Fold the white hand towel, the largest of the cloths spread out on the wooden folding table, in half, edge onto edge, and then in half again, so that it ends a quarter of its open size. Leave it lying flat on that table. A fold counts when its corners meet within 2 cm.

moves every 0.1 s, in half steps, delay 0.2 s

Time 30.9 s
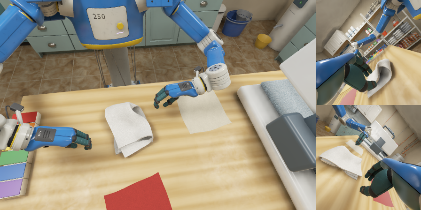C558 R448627289526596501596474504028t515526625i521568625m505569625e362605346 L514631331452587485583550526025t515473625i521434625m504433626e574625418

hold
hold
R500498502
hold
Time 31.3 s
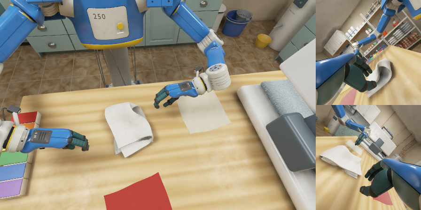C558 R447628288528596501596472504028t515526625i521568625m505569625e362605346 L514631331452587485583550526025t515473625i521434625m504433626e574625418

R502498502
hold
R502498502
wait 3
L478490499502502492500t500510500i500490500m500490500e504482482
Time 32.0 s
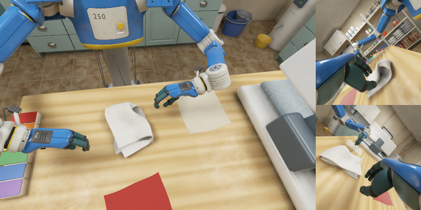C558 R448628288528596501596472504028t515526625i521568625m505569625e362605346 L514631331452587485583550526025t515473625i521434625m504433626e574625418

L454482494504502482500
L425472488506504475500i500492500
L407472484506504471500
L396474481507504469500
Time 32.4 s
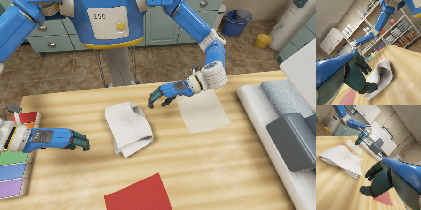C558 R448628288527596501596472504028t515526625i521568625m505569625e362605346 L509629330459590487586543526042t515482625i521425625m504425626e574622415

L393480483507504469500
L393488485509504469500
R500496502 L396502487507504469500
L417528496507504469500
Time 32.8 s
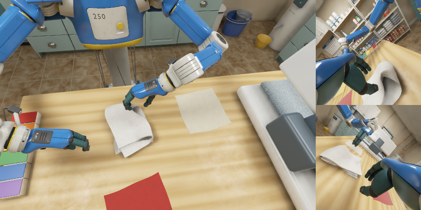C558 R448628288528596501596472504028t515526625i521568625m505569625e362605346 L489626326479597494594522525045t515483625i521424625m504423626e569614397

L446552504506504471500
L482560515504502482500
L507556522
L521550525
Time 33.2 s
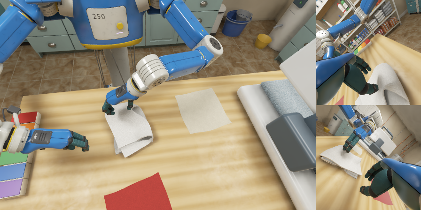C558 R447628288528596501596472504028t515526625i521568625m505569625e362605346 L475634325500600500597500523045t515483625i521424625m504423626e558609381

L521544523
L518540520
L515536518
L511528515
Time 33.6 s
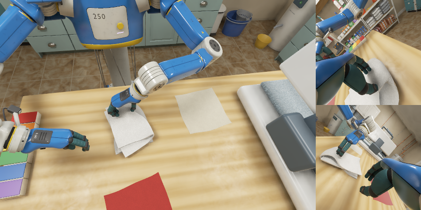C558 R448628288528596501596472504028t515526625i521568625m505569625e362605346 L478643329500600500597500523045t515483625i521424625m504423626e560613385

L510518510
L507508508t501500500
L503504505t501501500
hold
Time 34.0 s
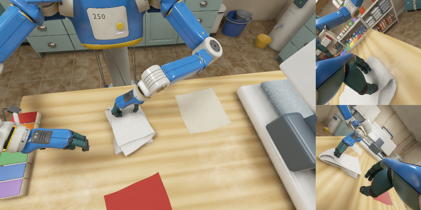C558 R447628288528596501596472504028t515526625i521568625m505569625e362605346 L480648331500600499597500523044t514482624i521424625m504422626e563616390

hold
R524496495499496504500t500506500i500496500m499496500 L502496502
R548496486498490508500 L502490502t502502500
R577498478497484512500t500506500i500496500m500496500 L503490503i500499500m500501499
R594502474497482516500t500505500i500496500m500496500 L504490501
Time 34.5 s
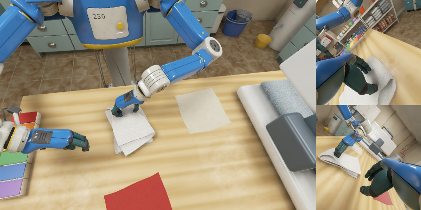C558 R448628288527596501596473505026t515527625i521567625m504568625e363605345 L480648331500600499597500523044t514483624i521424625m504423625e563616390

R604508476496480518500t500505500i500496500m500496500 L503492497500504500500
R607514479494480519500t500505500i500496500m500496500 L502492492500508500500
R602526484494480517500t500505500i500496500m500496500 L501494488500512500500t499500500m500499501
R597536489494480517500t500505500i500496500m500496500 L499496485500514500500
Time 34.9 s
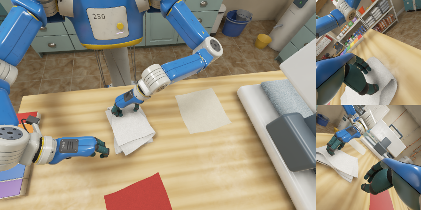C558 R465629283518598503597482517013t515534625i521562625m504562625e384601337 L480646331500600500597500523045t516484624i521423625m504424625e562615389

R579546495497482516500t500505500i500495500m500496500 L497498487500514500500t499499500
R560548499497486514500t500505499i500495500m500495500 L498498489500510500500
R534544503496488509500t500503500i500495500m500495500 L498496491500508500500
R515534505496492507500t500502500i500495500m500495500 L497496493500506500500
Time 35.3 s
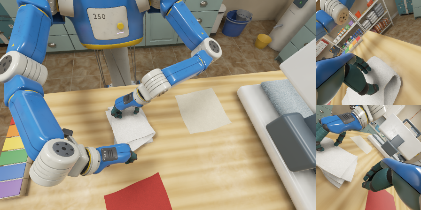C558 R484636280506600502595494531002t515540625i521557625m504557625e411595334 L481646328500600500599500514046t516484624i521423625m504423625e560614386

R501520504t500503499i500497499m500500499
Rt501513495i500492496m500497498
Rt502523490i499486493m501494497
Rt503527487i498482491m501492496
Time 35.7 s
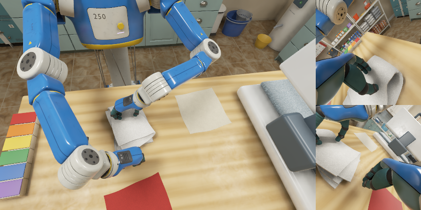C558 R489644280500600500593500536000t515542625i521553626m504552624e423594336 L480646326500600500600500510045t515483624i521423625m504423626e558614384

Rt504525488i498483492
R499496504
R499498504 L500496502
R499504506 L504486501497496505500t500492499i500505499m500503499
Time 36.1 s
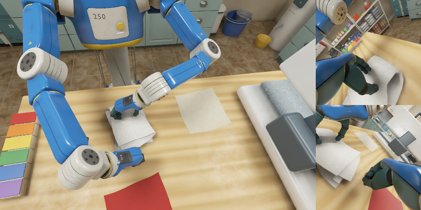C558 R489644280500600500593500536000t514547623i522552625m505551624e423594336 L480646326500600500600500510045t515483624i521423625m504423626e559614384

R496514509500498500500i499482492 L510472500495490513500t501484498i500510499m500506499
R493524513 L525460499491486521500t501480496i499513498m500508498
R492528517 L537456498490482526500t499505501i500498501m500500501
R487522520 L552464495490480528500t499512502m500497501
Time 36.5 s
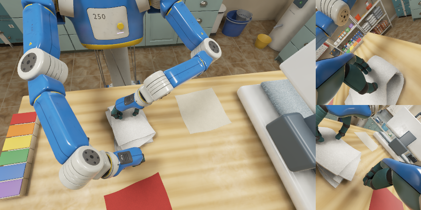C558 R489646280500600500593500537000t514547623i520553625m505551624e423594336 L481644326496600499599504513034t516476624i521428625m504426625e560614386

R485512521 L559472493492480529500
R483504521e456516496 L561482491492480529500e535520565
R483500521 L561490491489478530500
R483498521 L562502489489478530500
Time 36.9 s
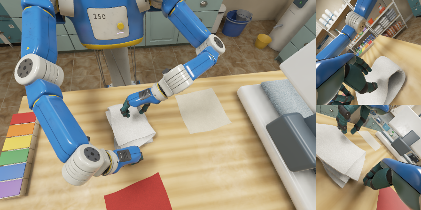C558 R487651284500600500593500537000t514547623i520553625m505551624e414601336 L492636324476597489593526526039t515480624i521426626m504426625e570618401

R485498519 L562508489490480528500
R488498516 L558518486490480528500
R489498512 L550528486490480528500
R492496508 L538536488492482525500
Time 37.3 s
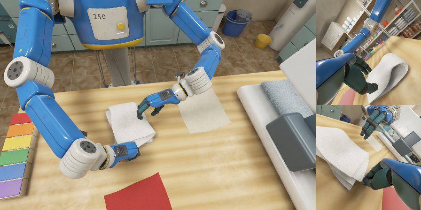C558 R484651287500600500593500537000t514547623i520553625m505551624e407603335 L504637322460589477581546536040t515481624i521426626m504425625e572626414

R494496507 L525536489493484521500
L512530492494488517500
L503524497495492511500
L498510500497496505500
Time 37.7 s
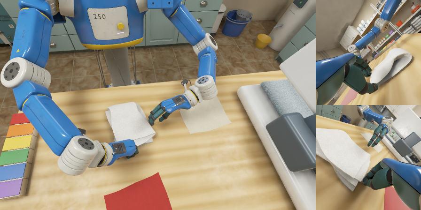C558 R483651288500600500593500537000t514547623i520553625m505551624e405603335 L510642319450580468569560541040t515481624i521426626m504425625e569633420

hold
L498498502
hold
hold
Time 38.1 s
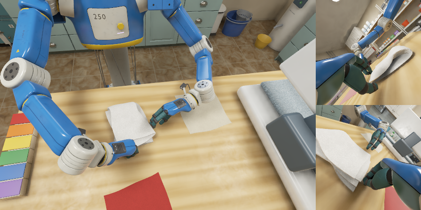C558 R483651289500600500593500537000t514547623i520553625m505551624e405603335 L511646318447577464564564542040t515481624i521426626m504425625e566637423

hold
hold
R495496503
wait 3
L494502490500504500500
L488506479500512500500
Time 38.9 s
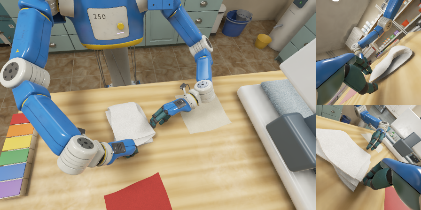C558 R483651289500600500593500537000t514547623i520553625m505551624e405603335 L511646318447577464564564542040t515481624i521426626m504425625e566637423

L480510469500520500500
L477508466500522500500
L474504470500518500500
L473500476500512500500
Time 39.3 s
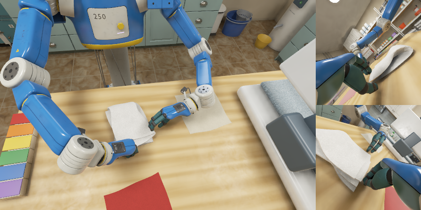C558 R483651289500600500593500537000t514547623i520553625m505551624e405603335 L509648314443576469567564536040t515481624i521426626m504425625e562637413

L472500486500508498500
L475498494
L482496498500500500500
L488492499
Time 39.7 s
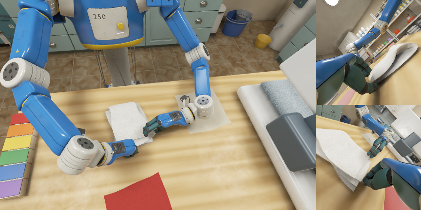C558 R483651289500600500593500537000t514547623i520553625m505551624e405603335 L504648309441576474570564531040t515480624i521426626m504425625e559637407

L494486501
L496482501
L498486502
hold
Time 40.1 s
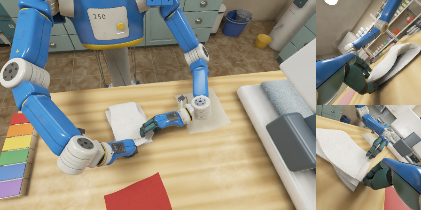C558 R482651289500600500593500537000t514547623i520553625m505551624e405603335 L502647309441576474570564531040t515481624i521426626m504425625e559636406

hold
hold
Lt500494500i500506500m500505500
L499498504
Li500506500m500505500
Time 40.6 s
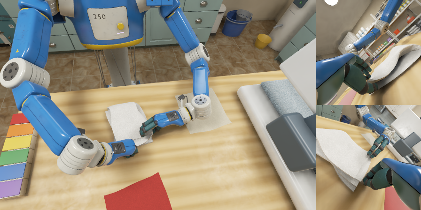C558 R482651289500600500593500537000t514547623i520553625m505551624e405603335 L502646309441576474570564531040t515481624i521426626m504426625e559636406

L502500502t500495500i500506500m500505500
L502500502t500496500i500506500m500505500
L502500502t500496500i500506500m500505500
L501500504t500496500i500506500m500505500
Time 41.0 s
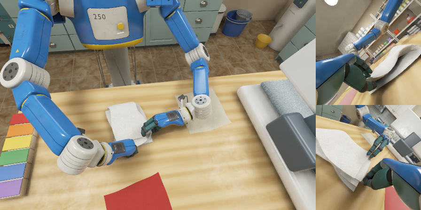C558 R482651289500600500593500537000t514547623i520553625m505551624e405603335 L502647309441576474570564531023t515473624i521436626m504434625e559636406

L501500504t500495500i500506500m500505500
L502500502t500495500i500507500m500505500
L502500502t500495500i500507500m500505500
Lt500495500i500508499m500505500
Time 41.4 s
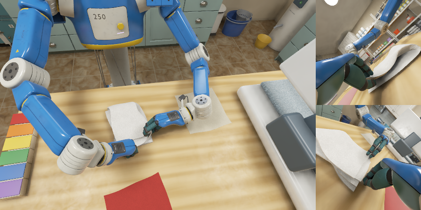C558 R482651289500600500593500537000t514547623i520553625m505551624e405603335 L503647309441576474570564531014t515469625i521442626m504439625e559637406

Lt500495500i500508498m500505500
Lt500493500i500508498m500505500
Lt500497499i499504499m500506500
Lm500506500
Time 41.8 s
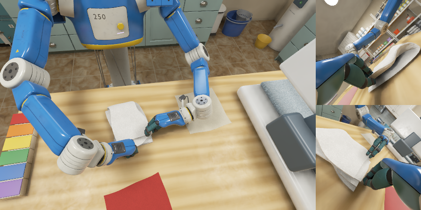C558 R482651289500600500593500537000t514547623i520553625m505551624e405603335 L503647309441576474570565531006t515466625i522446627m504445626e559637406

Lm500507499
Lt500489498i500507498m500501498
Lt501485496i499509497m500501497
Lt501483495i499510496m500502497
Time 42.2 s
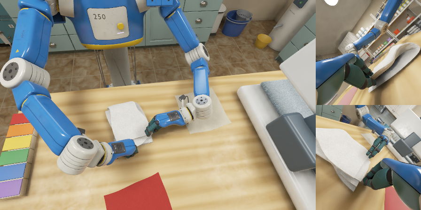C558 R482651289500600500593500537000t514547623i520553625m505551624e405603335 L503647309441576474570565531005t515469626i521448626m504450627e559637407

hold
Lt501485496
Li499511496
hold
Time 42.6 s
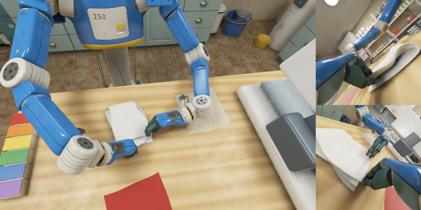C558 R482651289500600500593500537000t514547623i520553625m505551624e405603335 L503647309441576474570565531004t515465625i522446627m504446626e559637407

L498498500m501505498
L499498496500502500500
L498498491500504500500
L497496487500506500500
L498496483500508498500
L498496481498508498500
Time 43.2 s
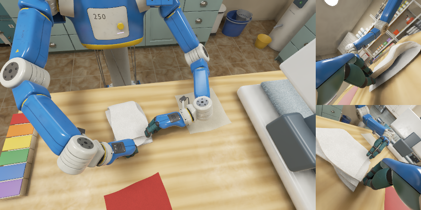C558 R482651289500600500593500537000t514547623i520553625m505551624e405603335 L503648308440576475570565530004t515465625i522446627m504446626e559636405

L498496483498506500500e492482470
L497496487500506500500e493484474
L498496489
L498498491500504500500
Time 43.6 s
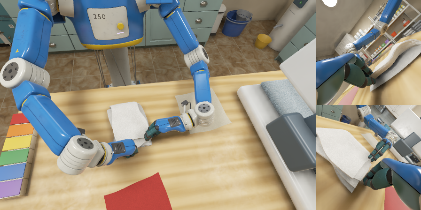C558 R482651289500600500593500537000t514547623i520553625m505551624e405603335 L503647304439576478572564525004t515465625i522446627m504446626e557633398

R498496502
L498498498
hold
hold
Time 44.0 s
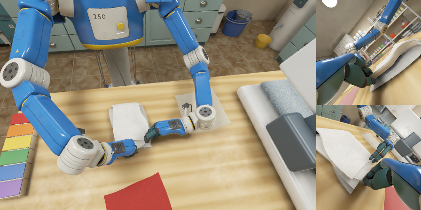C558 R482651289500600500593500537000t514547623i520553625m505551624e405603335 L503647303439576480572565524004t515465625i522447627m504446626e556632396

L500496502
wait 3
L500498502
hold
hold
R497476497500502500500
R495454495500504500500
R491430512498506500500 L500496502
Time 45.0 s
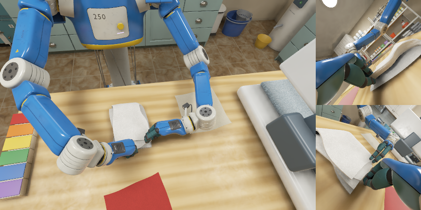C558 R482651289500600500593500537000t514547623i520553625m505551624e405603335 L503647303439576480572565524004t515465625i522447627m504446626e556632396

R489422539500506500500
R488426565500508500500e437482498
R490440582500508500500
R491460594500506500500
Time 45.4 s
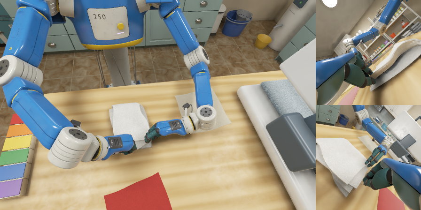C558 R481640291500600500594500534000t514547623i520553625m505551624e399600334 L503647303439576480572565524004t515465625i522446627m504446626e556632396

R494474599502506498500
R498488602502506498500
R500496602502508500500
R500506592502506500500
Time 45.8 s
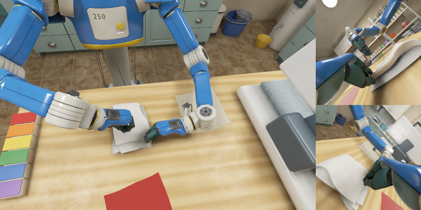C558 R479631308500600499596500529000t514547623i520553625m505551624e386599336 L503647303439576480572565524004t515465625i522446627m504446626e556632396

R500512576500506500500
R502514558
R502514539
R500508520
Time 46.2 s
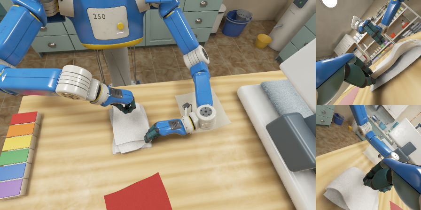C558 R479632326500600499597500524000t514547623i520553625m505551624e379602338 L503647303439576480572565524004t515465625i522446627m504446626e556632396

R498502510502502500500
R499498504
hold
hold
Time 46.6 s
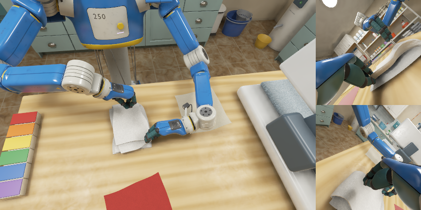C558 R479634331500600500597500523000t514547623i520553625m505551624e378603339 L503647303439576480572565524004t515465625i522446627m504446626e556632396

hold
hold
R500498500
hold
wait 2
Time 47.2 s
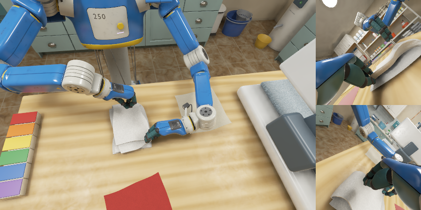C558 R479634331500600500597500523000t514547623i520553625m505551624e378603339 L503647303439576480572565524004t515465625i522446627m504446626e556632396

Rt504518492i500488495m500494497
Rt503500500i502513502m499508501
Rt500466504i502545499m499539503
Rt503429492i501569486m499565493
Rt498430487i499557482m501564484
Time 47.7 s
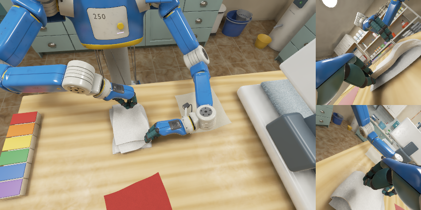C558 R480634331500600500597500523000t515546623i522560627m504556624e378603339 L503647303439576480572565524004t515465625i522446627m504446626e556632396

Rt498455484
Rt499477486i499510493
Ri500506495m500507495
hold
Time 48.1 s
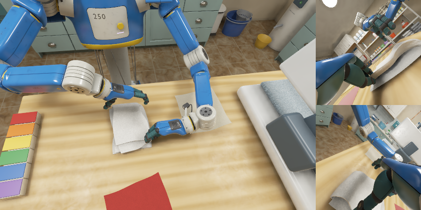C558 R479634331500600500597500523096t514469612i521626610m504627611e378603339 L503647303439576480572565524004t515465625i522446627m504446626e556632396

Rt500498497i500502498
R500500502t500507506i500488510m500488510
R500504502t500512509m500488510
R500510502i500487510m500487510
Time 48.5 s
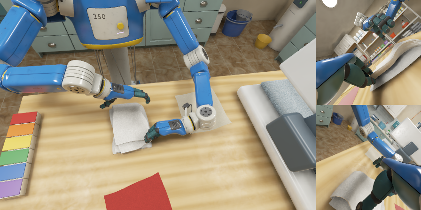C558 R480634331500600500597500523096t515465608i521627610m504628611e378603339 L503647303439576480572565524004t515465625i522446627m504446626e556632396

R500518502t500508506m500494504
R500524502t500505503i500495503m500495503
R500528502t500504502
R500530502t500503501i500498501m500499500e497510503
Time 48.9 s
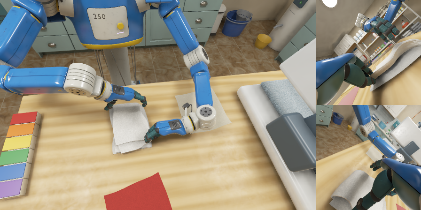C558 R480637331500600500597500523096t515477617i521615619m504616620e378605339 L503647303439576480572565524004t515465625i522446627m504446626e556632396

R500530502t500499499i500495502m500496501
R500524502t500494497i500499500m500499500
R500518502t500499500
R498510502t500509503i500495502m500499500
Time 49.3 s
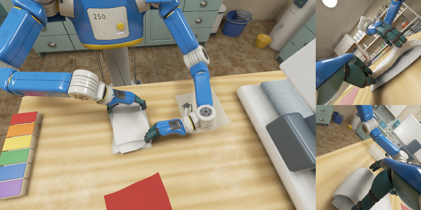C558 R480644331500600500597500523096t515480618i521610621m504612622e378607340 L503647303439576480572565524004t515465625i522446627m504446626e556632396

R498504502t500517506i500489504m500495501
Rt500518505i500488504m500494501
Rt500495499i500506498m500503500
Ri500512496
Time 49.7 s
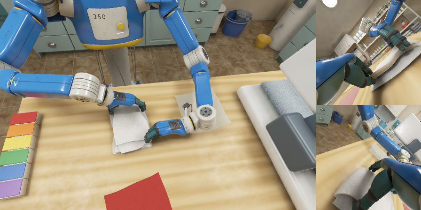C558 R480646331500600500597500523096t515492623i521603624m504608622e377608340 L503647303439576480572565524004t515465625i522446627m504446626e556632396

Ri500512495
Ri500503498m500501500
R500498502i500499500
Ri500498501
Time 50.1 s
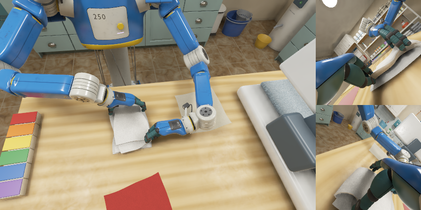C558 R480646331500600500597500523096t515482620i521614620m504613622e377608340 L503647303439576480572565524004t515465625i522447627m504446626e556632396

R500504502
R500512502
R500520502
R500524502
R498522502
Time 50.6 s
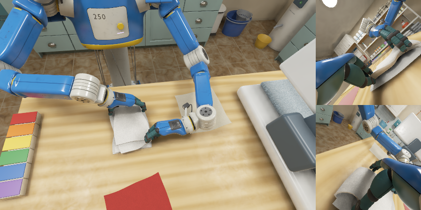C558 R480648331500600500597500523096t515481620i521612621m504613622e377610341 L503647303439576480572565524004t515465625i522446627m504446626e556632396

R498516502m500499500
R498508502
hold
R498504502
